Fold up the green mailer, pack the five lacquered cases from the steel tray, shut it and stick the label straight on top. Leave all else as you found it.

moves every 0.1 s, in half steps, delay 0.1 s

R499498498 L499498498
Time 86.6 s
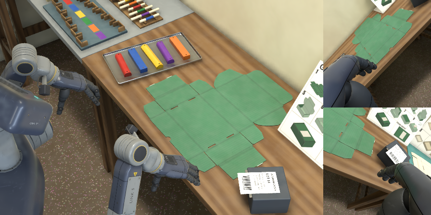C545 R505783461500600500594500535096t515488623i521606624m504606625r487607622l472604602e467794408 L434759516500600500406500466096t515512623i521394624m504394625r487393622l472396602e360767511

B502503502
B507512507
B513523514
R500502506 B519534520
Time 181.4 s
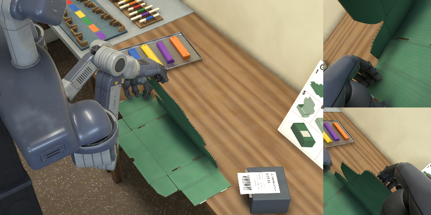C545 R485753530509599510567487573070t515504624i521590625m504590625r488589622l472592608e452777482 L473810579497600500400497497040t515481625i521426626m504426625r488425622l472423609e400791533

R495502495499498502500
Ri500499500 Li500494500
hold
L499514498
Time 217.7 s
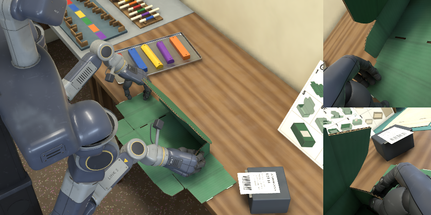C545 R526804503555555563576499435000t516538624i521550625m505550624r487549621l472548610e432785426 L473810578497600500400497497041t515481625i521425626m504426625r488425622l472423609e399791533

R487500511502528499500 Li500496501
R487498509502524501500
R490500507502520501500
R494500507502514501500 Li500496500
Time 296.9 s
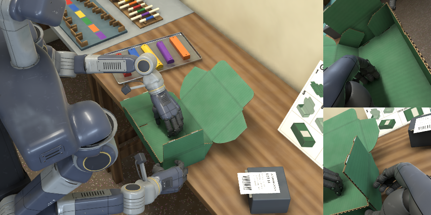C545 R501801490490553584599502510043t515517625i521575626m504575625r487575622l472577609e405767423 L498810538501600501442500582058t515491624i520418625m504417625r488415622l473413609e412770578

R510502503500476500500t501508499
R510502503500472500500t501508499
R510502503500470500500
R510500503500468500500i501500500
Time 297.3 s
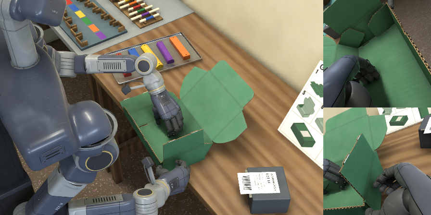C545 R502801489476553581596502527039t515521624i521575626m504575625r487575622l472577609e413773422 L498810538500600501442500582058t515491624i520418625m504417625r488415622l473413609e412770578

R510500503499468502500
R507500504499472502500t500496501
R509500507500480500500t499495501
R518500516t499495501
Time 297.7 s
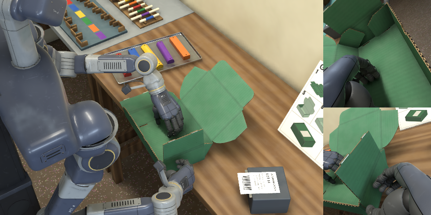C545 R504801488460553575589502546036t516523624i521574625m504575625r487575622l472577609e425781424 L498810538500600501442500582058t515491624i520419625m504417625r488415622l473413609e412770578

R527500522500500500500
R530500525498506501500i501505501
R530500525497508503500i501507501
R530500525497508503500i501508501
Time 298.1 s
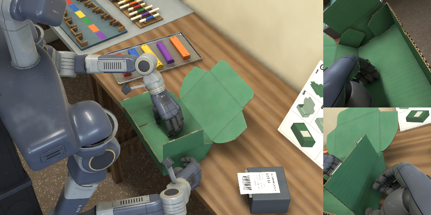C545 R509801491461553575589503545037t515520625i521570625m504575625r487575622l472577609e431785426 L498810538500600501442500582058t515491624i520419625m504417625r488415622l473413609e412770578

R530500525497510503500i501509501
R529500523495510503500
R529500523495510505500i501508501
R529500521496512505500
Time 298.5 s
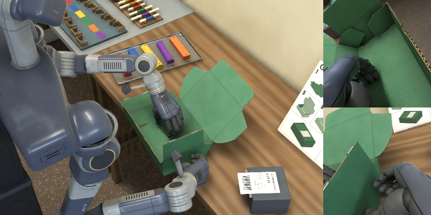C545 R516801495465555576592507538042t513518625i522576625m504575625r487575622l472577609e435787428 L498810538500600501442500582058t515491624i520419625m504417625r488415622l473413609e412770578

R530500519496512505500t503502500
R528500518496512505500t505503500i499497500
R526500518496512505500t506503500i499495500
R519500514496510505500t507504500
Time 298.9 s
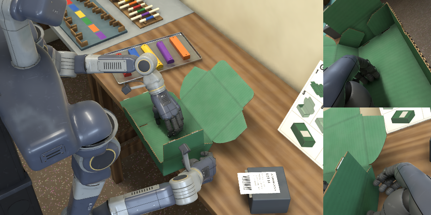C545 R522801497468555577594511531045t511517625i522579626m504575625r487575622l472577609e440788430 L498810538500600501442500582058t515491624i520419625m504417625r488415622l473413609e412770578

R513500512497508503500t508504500
R507500510t508504500
Rt509505499
hold
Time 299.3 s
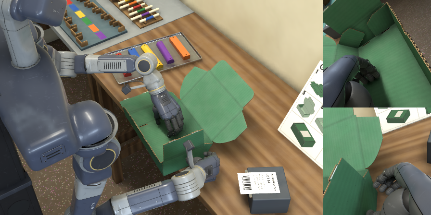C545 R525802498470556577595514526042t512518624i521575626m504575625r487575622l472577609e442789431 L498810538500600501442500582058t515491624i520419625m504417625r488415622l473413609e412770578

Rt509504499
Rt508503500
R506500510499500502500
R513500514t508502501
R520500518499500504500
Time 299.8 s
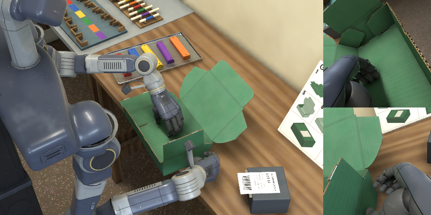C545 R525802499470556577595515526040t514520624i521575626m504575625r487575622l472577609e443789432 L498810538500600501442500582058t515491624i520419625m504417625r488415622l473413609e412770578

R525502522496498505500t508502500
R526504524496498507500
R526504524496498507500
R523502521496498507500
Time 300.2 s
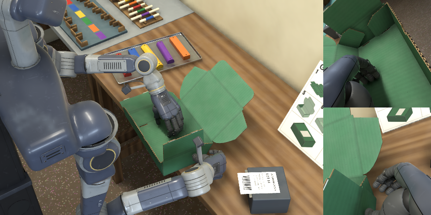C545 R530803501466557575594519528041t515519624i521575626m504575625r487575622l472577609e451791436 L498810538500600501442500582058t515491624i520419625m504417625r488415622l473413609e412770578

R518502518496496507500t507504500
R512500516496492505500
R506498514499486504500t506504500
R502498515499482502500
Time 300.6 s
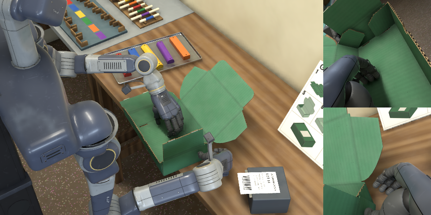C545 R534803503460557571591524532041t516519624i521575626m504575625r487575622l472577609e458791441 L498810538500600501442500582058t515491624i520419625m504417625r488415622l473413609e412770578

R502498515499480502500t505503500
R502498515501478502500
R500498515501478502500
R499498512499480502500
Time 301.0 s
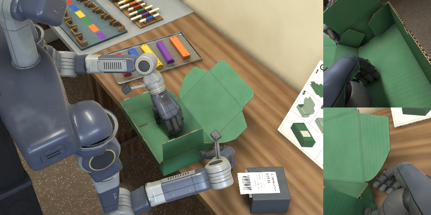C545 R534803505448556564585526546041t516519624i521575626m504575625r487575622l472577609e466791445 L498810538500600501442500582058t515491624i520419625m504417625r488415622l473413609e412770578

R499498510499482502500t504503500
R499498510502486501500t504503500
R498498508502490501500
hold
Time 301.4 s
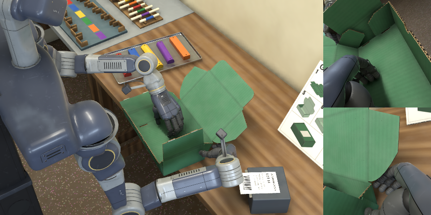C545 R534803506439555557577527558040t516520625i521575626m504575625r487575622l472577609e472789448 L498810538500600501442500582058t515491624i520419625m504417625r488415622l473413609e412770578

Rt504502500
Rt503502500
hold
Rt503501500
R497498503501500498500
R493498502
